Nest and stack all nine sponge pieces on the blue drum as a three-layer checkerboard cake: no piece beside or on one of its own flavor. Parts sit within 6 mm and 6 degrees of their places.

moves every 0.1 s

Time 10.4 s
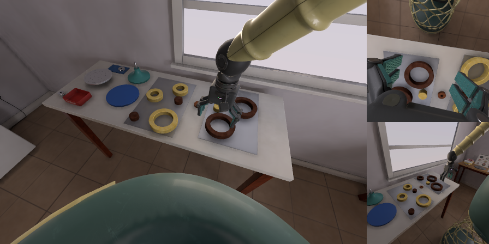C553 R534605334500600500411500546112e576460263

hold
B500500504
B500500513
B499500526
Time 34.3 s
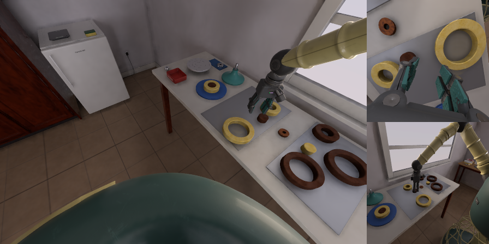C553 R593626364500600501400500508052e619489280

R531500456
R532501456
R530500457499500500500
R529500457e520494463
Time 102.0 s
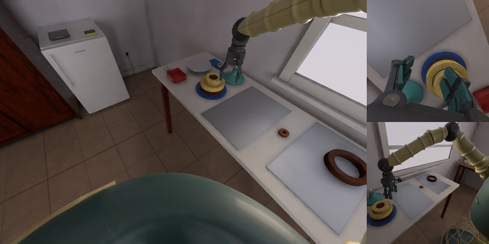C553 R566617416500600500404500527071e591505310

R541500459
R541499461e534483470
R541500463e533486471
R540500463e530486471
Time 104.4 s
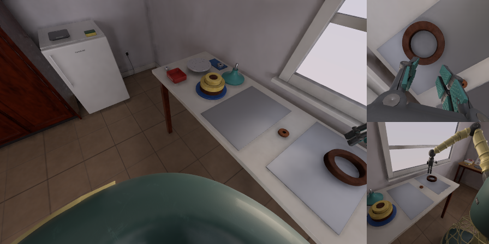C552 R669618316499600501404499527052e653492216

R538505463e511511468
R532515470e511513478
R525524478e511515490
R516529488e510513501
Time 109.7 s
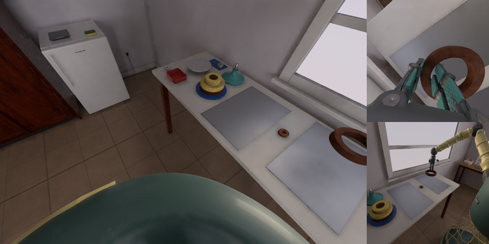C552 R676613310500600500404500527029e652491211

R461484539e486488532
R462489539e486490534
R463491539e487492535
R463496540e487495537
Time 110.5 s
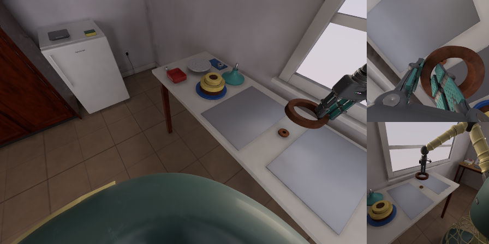C553 R645607343500600500404500527029e638484244

R462497539e482500536
R462498539e481502536
R462498541e480503538
R462499541e479505537
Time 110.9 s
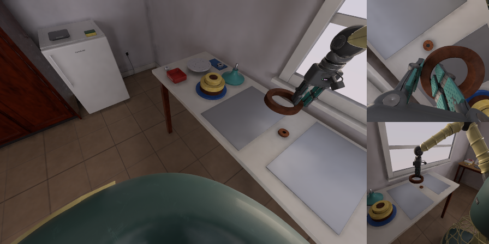C553 R626606362500600500404500527029e629484261

R462500541e478506537
R462500540e478508536
R462499540e477509535
R462500540e476510535
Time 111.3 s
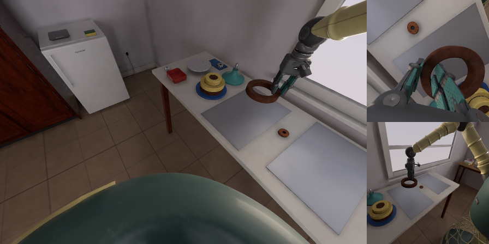C553 R612606378500600500404500527029e619487277

R462500541e475511535
R461501540e475513534
R462502538e474515532
R461502538e473516532
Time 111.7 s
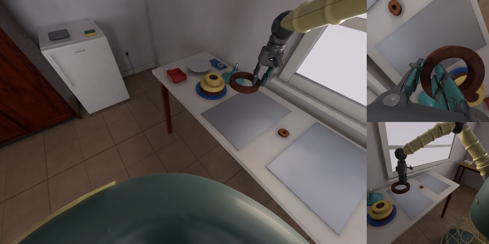C553 R595607395500600499404500527029e607493292

R461502539e473518532
R461503540e472520532
R462505540e471524532
R465505538e472525530
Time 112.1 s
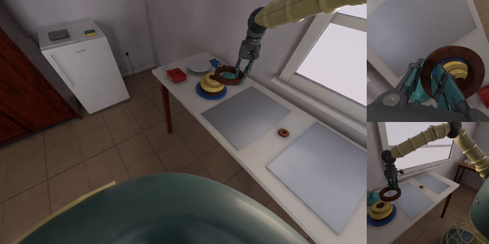C553 R578608413500600499404500527029e595502307

R469505534e474524526
R474507528e479522522
R480510521
R487511513
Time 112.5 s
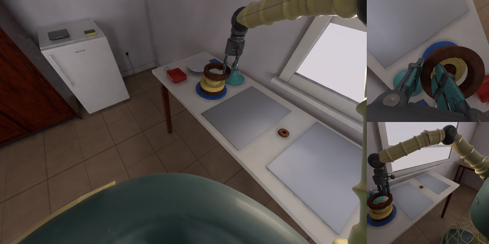C553 R565612427500600500404500527029e585512317

R492510506
R497507502
hold
hold
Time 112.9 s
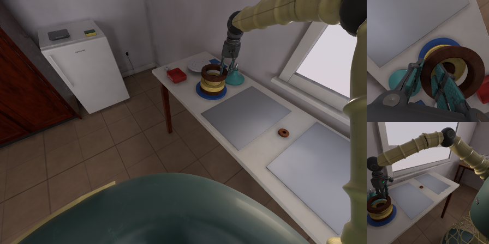C553 R562615429500600500404500527029e583515319

hold
R501500499
hold
R500504500
R499508500
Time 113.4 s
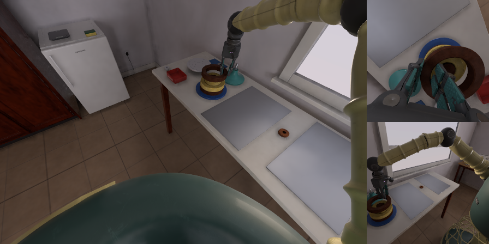C553 R563616429500600500404500527029e583515319

R499510500
R500510500
R500509499499500499500
R499508499499500497500
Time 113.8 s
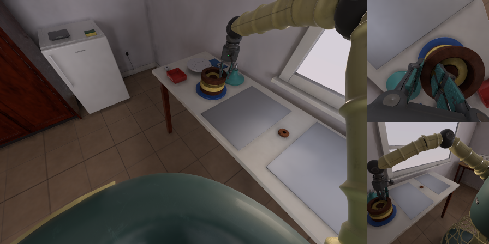C553 R563620429501600500404501527029e583517320

R497507500499500496500
R497506500499500496500
hold
hold
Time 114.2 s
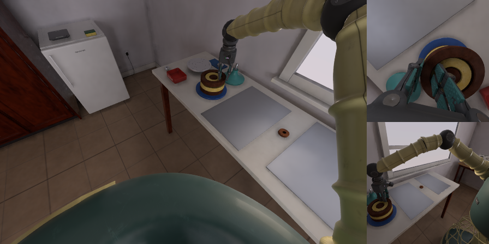C553 R562623429506600498404506527029e579518321

R500499500
hold
hold
R499499500
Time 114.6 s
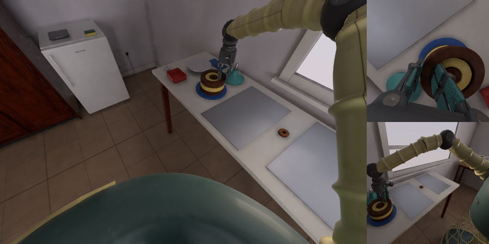C553 R562623429506600498404506527029e579518321

hold
R501500499
R501500499
hold
hold
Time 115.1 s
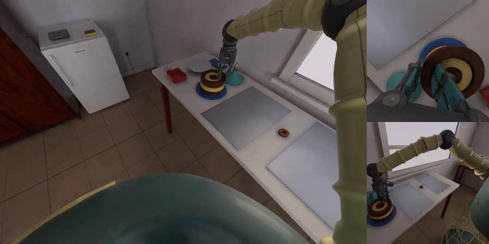C553 R562623429506600498404506527029e579518321

R499500500500500500514
R500500500500500500511
hold
hold
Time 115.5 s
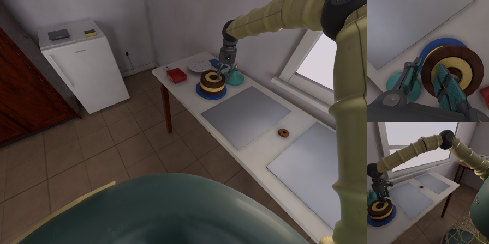C553 R562623429506600498404506527040e579518321

hold
hold
R499491499
R500480499500500500540
R501468496500500501540
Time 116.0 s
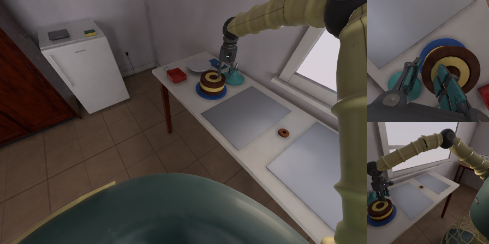C553 R562619429506600498404506527045e579516320

R502460492501500502540e509478486
R504458485501500502540e514472480
R504462479500500503532
R504472475500500503500
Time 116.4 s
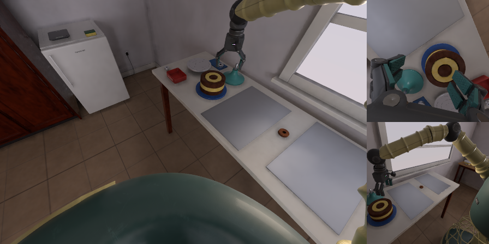C553 R563602423503600500404503527111e584504312

R505483473500500502500
R506490474500500502500
R506492478
R505494485
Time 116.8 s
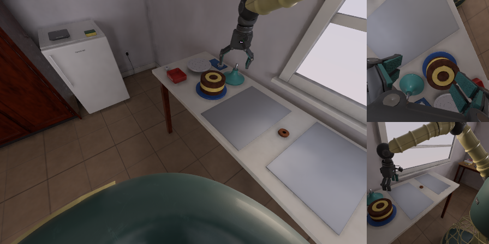C552 R566597412500600501404500527112e589494303

R503496490
hold
hold
hold
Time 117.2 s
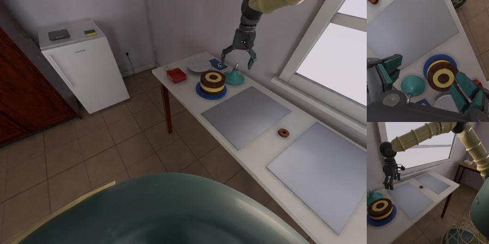C553 R567596410500600500404500527112e590492301

hold
R499500499
hold
hold
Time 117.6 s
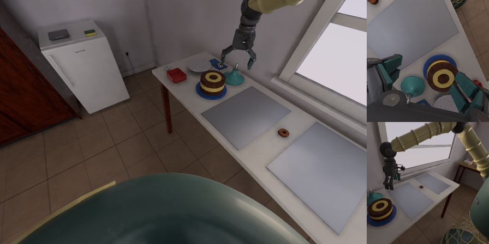C553 R566596409500600500404500527112e590492301

hold
hold
hold
hold
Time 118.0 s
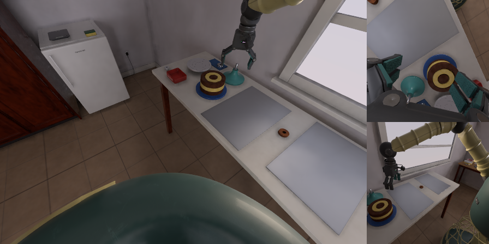C553 R566596409500600500404500527112e590492301

hold
hold
hold
hold
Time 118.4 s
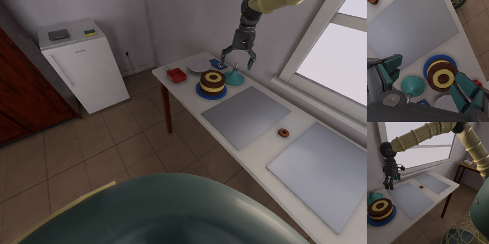C553 R566596409500600500404500527112e590492301

done
